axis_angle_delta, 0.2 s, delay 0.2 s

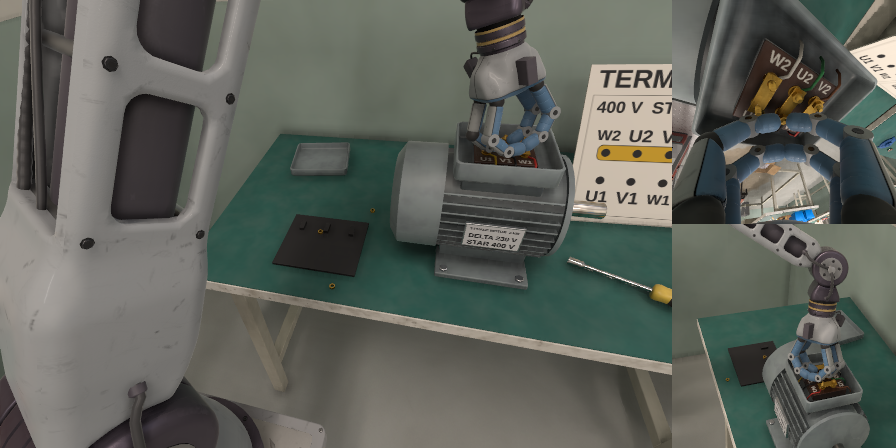R 791 -337 233, -15 -33 -93, 54 -82 20, 5, tips 19 -10 130, 18 10 131, -18 6 130, -18 -6 130. Base. Camera 275 -215 535, 70 23 -68, 25 -96 -7

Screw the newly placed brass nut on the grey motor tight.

position: 0.0 0.1 -0.2; rotation: -0.04 0.00 -1.00 1.6; gripper: 0.7; thumb: 0.0 -0.1 0.0; index: 0.0 0.2 0.0; middle: 0.0 0.1 0.0; ring: 0.0 -0.1 0.0
base: 0.0 0.0 0.0
